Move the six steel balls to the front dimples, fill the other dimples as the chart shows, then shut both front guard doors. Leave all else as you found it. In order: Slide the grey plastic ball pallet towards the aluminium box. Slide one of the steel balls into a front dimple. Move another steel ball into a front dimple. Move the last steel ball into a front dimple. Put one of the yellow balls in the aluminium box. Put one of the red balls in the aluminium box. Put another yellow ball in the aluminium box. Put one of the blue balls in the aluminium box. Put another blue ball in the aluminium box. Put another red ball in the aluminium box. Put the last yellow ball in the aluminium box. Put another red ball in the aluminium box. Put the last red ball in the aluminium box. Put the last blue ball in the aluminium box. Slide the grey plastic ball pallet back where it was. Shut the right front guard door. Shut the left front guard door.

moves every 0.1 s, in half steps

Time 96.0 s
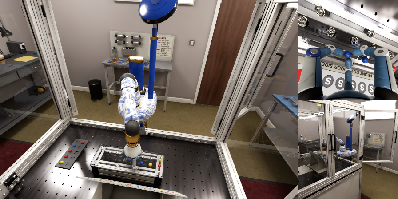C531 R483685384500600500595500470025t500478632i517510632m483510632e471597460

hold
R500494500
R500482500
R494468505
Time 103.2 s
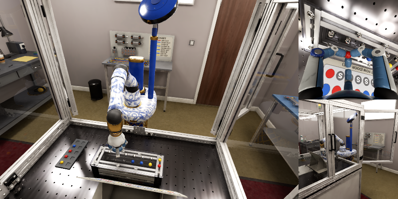C531 R464676391500600501595500470012t500485632i513507632m488507631e461587467

R552530468
R530538482
R512538492
R504528499
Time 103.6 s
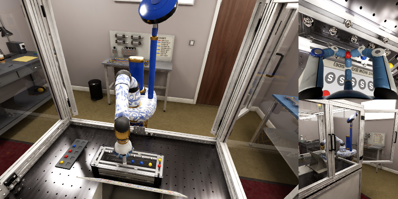C531 R471683386500600501595500470012t500485632i513507632m488507631e465594462

R500518500
hold
hold
R500500500
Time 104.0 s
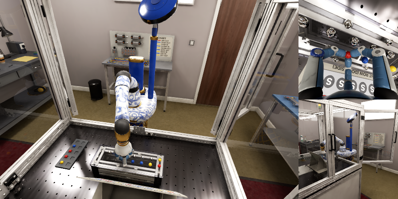C531 R471685386500600500595500470012t500485632i513507632m488507631e465594461

hold
Rt500503498i496496497m503498498
Rt500501499i499499499m501499499
Rt500499500i501500500m499500500
Rt500499500i501501500m499501500
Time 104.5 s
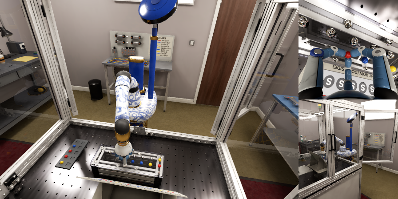C531 R471686386500600500595500470014t500484632i513507632m488507631e465594461

Rt500498500i502501500m498501500
Rt500498500i502501500m498501500
Rt500496500i504502500m497502500
Rm496502500
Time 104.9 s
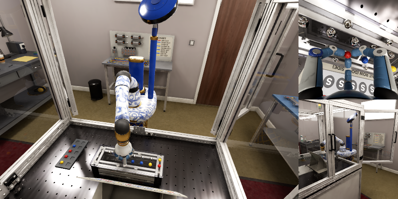C531 R471686386500600500595500470019t500481632i516509632m485508632e465594461

hold
Ri502501501m497502501
R500496500
R500486500
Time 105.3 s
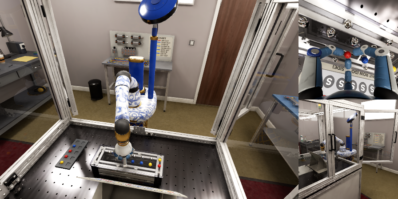C531 R471685386500600500595500470026t500479632i518510632m482510632e465594462

R497474500
R484460503
R466452503
R436462506498500501500
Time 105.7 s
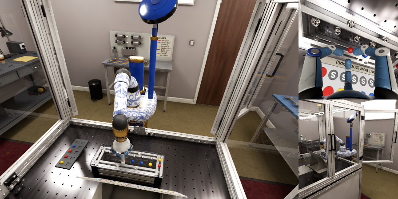C531 R468678386500600500595500470026t500479632i519510633m481511632e463591464

R406482508
R380494509
R363498511498500501500
R359500512
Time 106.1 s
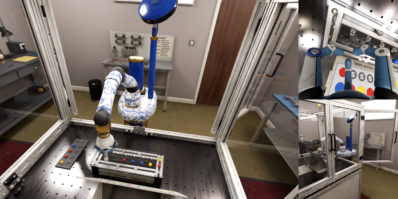C531 R444675388499600499595500470026t500479632i519510633m481511632e453591466

R362500512498500501500
R360500510498500501500
R359500512
R360502513497500503500
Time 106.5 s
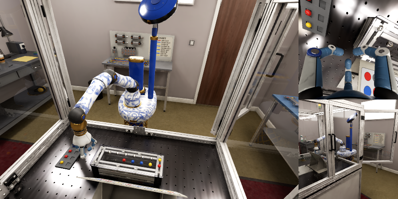C531 R414675390499600498595500470026t500479632i519510633m481511632e440596467

R362504512
R373514510
R386526509500500503500
R410546507498500504500
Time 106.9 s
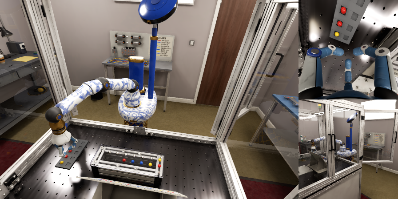C531 R387678393499600497596501470026t500479632i519510633m481511632e428611465

R436560506
R462566502
R480564499
R492554499498500501500
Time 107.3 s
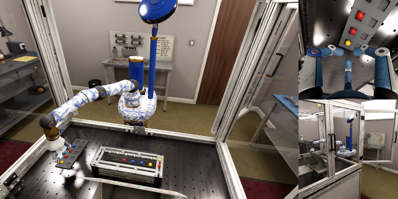C531 R377691393498600497595501470026t500479632i519510633m481511632e423624464

R497542500
R500528500
R500516500
R500508500
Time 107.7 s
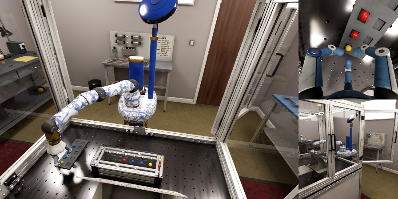C531 R377698393497600496595501470026t500479632i519510633m481511632e423625464

hold
hold
hold
hold
R501508502
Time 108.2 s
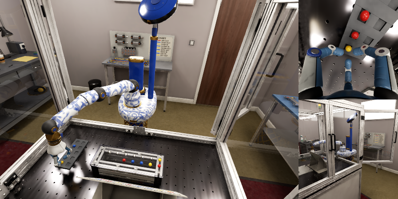C531 R377699393497600496595502470026t500479632i519510633m481511632e423625464

R503516500
R501522502
R501526502502500499500
R500522500
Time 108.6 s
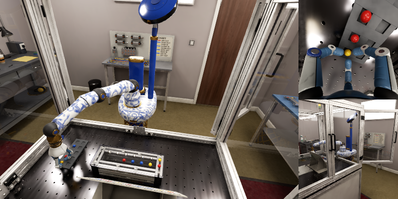C531 R377704394498600497595501470026t500479632i519510633m481511632e422627463

R502512499
R500504500
hold
hold
R500500500
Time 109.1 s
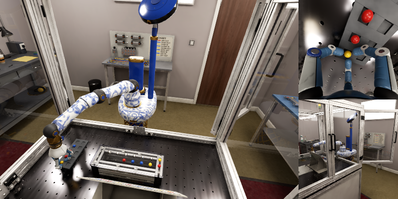C531 R377705394498600497595501470026t500479632i519510633m481511632e422629463

Rt500503500i497499500m502499500
Rt500505500i495498500m504498500
hold
Rt500504500i496497500m504498500
Rt500498500i496497500m504498500
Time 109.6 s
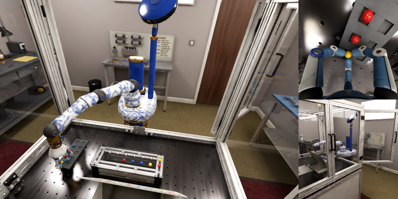C531 R377705394498600497595501470017t500484632i514508633m485509632e422629463

Ri496497500m504498500
Ri500500499m504497500
Ri501501500m504497500
Rt500502499i497499498m502499498
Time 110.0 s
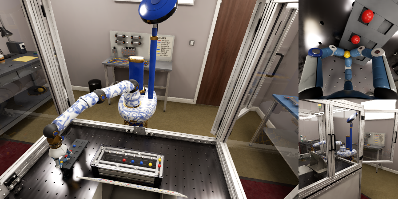C531 R377705394498600497595501470015t500481632i513507632m489506633e422629463

Rt500505498i494497497m503498497
R500498500m502499497
R500492500
R500480500i496496497m503498498
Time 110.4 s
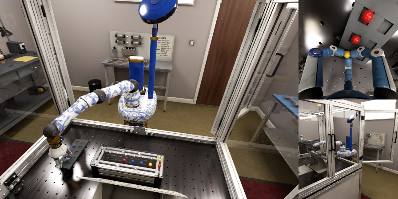C531 R377704394498600497595501470012t500482632i510507632m490506632e422628463

R503460500
R506442500
R513422499
R526410499502502499500t500504498
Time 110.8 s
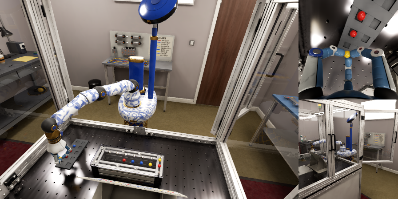C531 R378693393498600496595501470012t500482632i511507632m490506632e424622464

R553414496
R578430495t500505497i495495496m504497497
R604450494502502499500i494495496
R622468491
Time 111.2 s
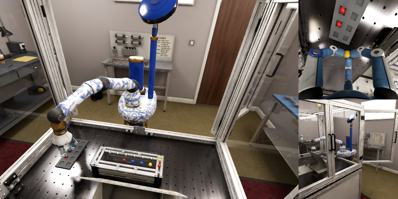C531 R394678393498600497595501469012t500483632i511507632m490506632e431605466

R632482490503500497500
R632492490503500497500
R631498492
R631500492502502499500
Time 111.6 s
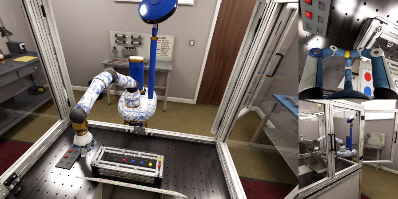C531 R422675391498600498595501468012t500483632i510507632m490506632e444593468

R625500491503502497500
R617500491
R604500491
R590504493
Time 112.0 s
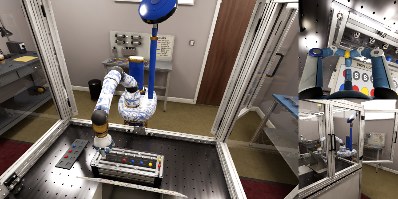C531 R447676389499600499595501468012t500483632i510507632m490506632e455590467

R570518495502502499500i494494495
R553532496
R530538498
R513536499
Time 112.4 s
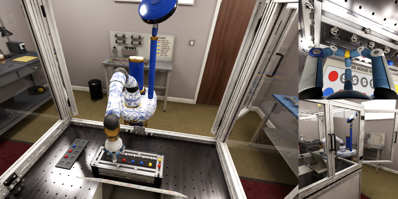C531 R459681388499600500594501467012t500483632i510507632m490506632e459591464

R501526502
R500516500
R500506500
hold
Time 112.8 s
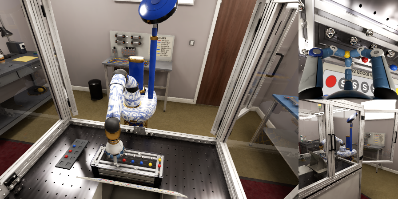C531 R459685388500600500594500467012t500483632i510507632m490506632e459593463

hold
Rt500503499i497497498m502498499
Rt500499500i499500500m501500500
Ri501500500m499500500
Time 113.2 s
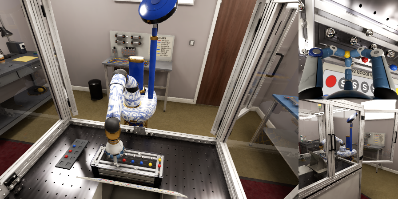C531 R459685388500600500594500467013t500482632i511507633m489506632e459593463

Rt500498500i502501500m498501500
Rt500498500i502501500m498501500
Rt500497500i503501500m497502500
Rt500496500i506503500m493504500
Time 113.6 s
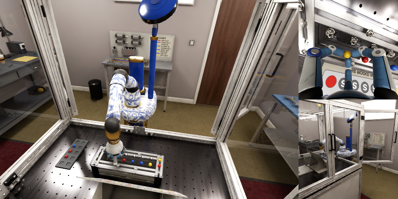C531 R459685388500600500594500467019t500479632i513508633m487508632e459593463

Rt500498500
R500500500t500500501
Ri502501500
R500494500
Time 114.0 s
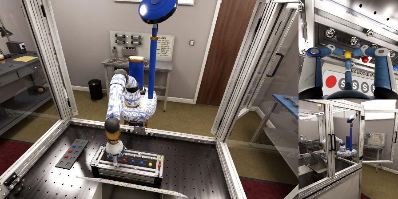C531 R459685388500600500594500467027t500478633i518511632m481511632e459593463

R500484500i501500500m500500501
R494470502
R483456505
R461456507
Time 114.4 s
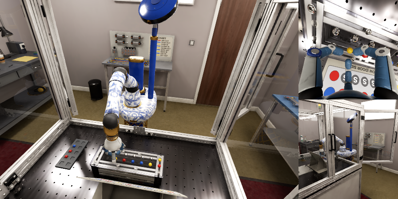C531 R456678388500600500594500467027t500478633i518511633m481511633e459590465

R434470513
R408486519
R388496524
R378498524
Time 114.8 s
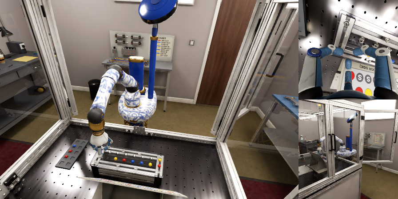C531 R436675393500600500594500467027t500478633i519511633m481511633e451588469

R371500525
R371500528
R371500528
R374502526
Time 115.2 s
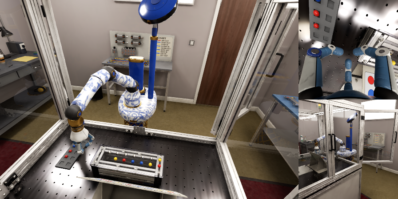C531 R409675398500600500594500467027t500478633i519511633m481511633e439591471

R378506524
R385516523
R399528522
R421544516
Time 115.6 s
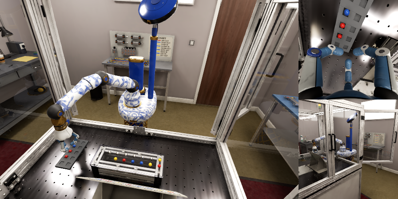C531 R386680403500600500594500467027t500478633i519511633m481511633e428600471

R444558512
R466562506
R481560503
R493550501
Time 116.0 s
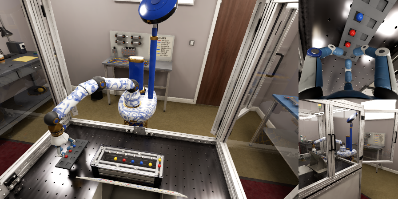C531 R379693404500600500594500467027t500478633i519511633m481511633e422609470

R500542500
R502530499
R500520500
R500508500
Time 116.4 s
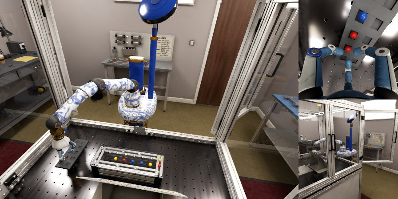C531 R379699404500600500594500467027t500478633i519511633m481511633e422612469

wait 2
R500500500
hold
R500504500
R502512499
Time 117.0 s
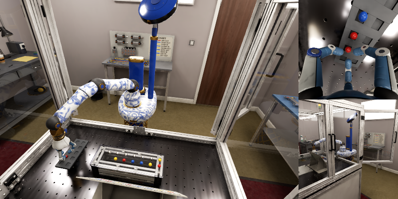C531 R379699404500600500594500467027t500478633i519511633m481511633e421612469

R503520500
R503526500
R500524500
R499516498
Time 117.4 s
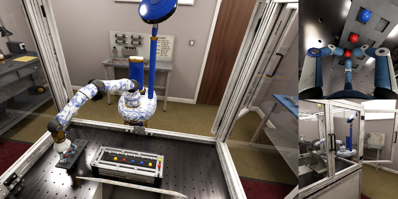C531 R379704404500600500594500467027t500478633i519511633m481511633e421614468

R500508500
hold
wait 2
Rt500505500i496497500m504497500
hold
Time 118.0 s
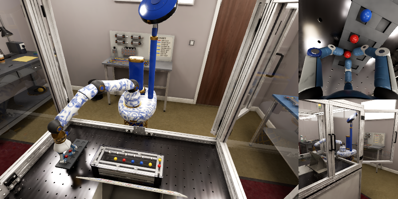C531 R379705404500600500594500467026t500479633i518510633m482510633e421615468

Rt500505500i496497500m504497500
Rt500499500i496498500m504498500
Ri496498500m505498500
Ri496498500
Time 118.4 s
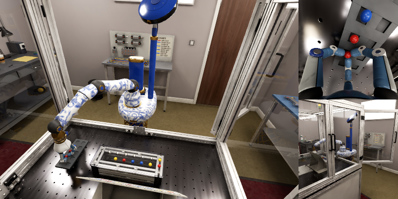C531 R379705404500600500594500467016t500482633i513507633m487507633e421615468

Ri498499500m504498500
Rt500503499i498499499m502499499
Rt500505498i496498497m504498497
Rt500507496i494496495m505497495
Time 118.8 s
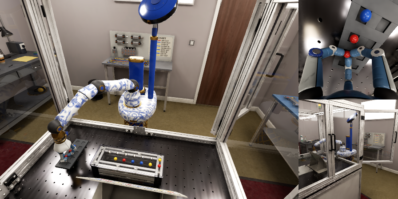C531 R379705404500600500594500467013t500482633i512507632m489506632e421615468

R500496500m505496495
R500486500t500505497
R500470500
R502450499m504496497
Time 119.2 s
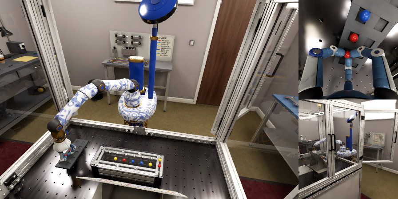C531 R379702404500600500594500467012t500483632i511506632m490506631e421613469

R509430498
R519414497
R539410493
R565420486
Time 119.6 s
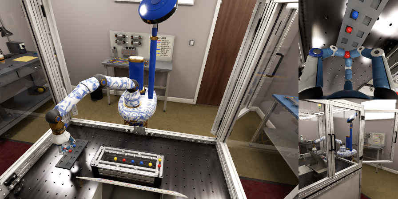C531 R384685403499600499594500467012t500483632i511506632m490506631e425604471

R592440481
R615460477
R626478474
R631490473
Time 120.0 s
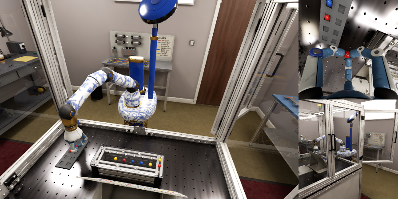C531 R406676398499600500594501467012t500483632i511506632m490506631e437593471

R628496473
R622498476
R609500479
R596504480
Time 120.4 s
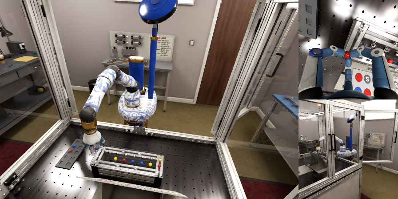C531 R432675393499600500594501467012t500483632i511506632m490506631e448589469

R581512483
R563524487
R540534491
R520538496
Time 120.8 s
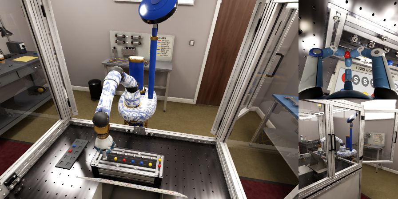C531 R446680390499600500594501467012t500483632i511506631m490506631e454590466

R507532499
R500522500
R500512500
hold
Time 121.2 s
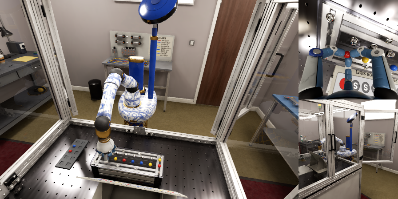C531 R447685390500600500594500467012t500483632i511506631m489506631e454592465

hold
R498500501
hold
Rt500503499i498498499m502498499
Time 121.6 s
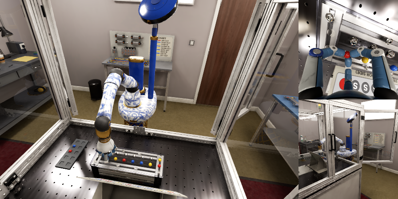C531 R447685390500600500594500467012t500483632i511507631m489506631e454592465

Rt500499500i500499500m501500500
Ri501500500m499500500
Rt500498500i501501500m499500500
Rt500498500i502501500m498501500
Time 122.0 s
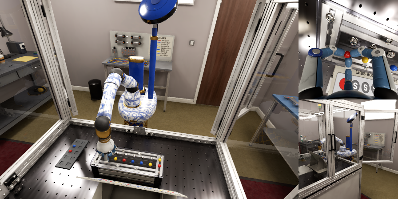C531 R447685390500600500594500467015t500481632i512507632m488507632e454592465

Rt500497500i503501500m497501500
Rt500497500i504502500m496502500
Rt500499500
Ri503502500m497502500
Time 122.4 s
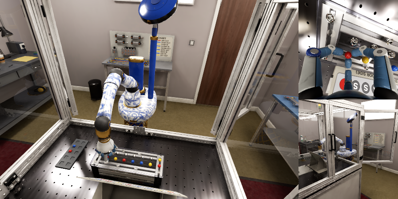C531 R446685390500600500594500467022t500478632i516509632m485509632e454592465

Rm497502500
R500494500i502501500
R500484500
R494468502
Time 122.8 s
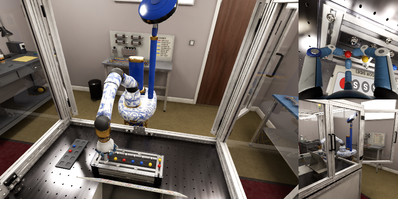C531 R446684390500600500594500467026t500478633i518510632m482511632e454592465

R484456506i501500501
R462456514
R435470525
R410486534
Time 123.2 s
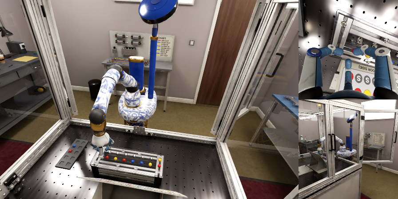C531 R439676393500600500594500467027t500478632i519511633m482511632e451588469

R390494541
R378498546m500500501
R376500547
R376502547
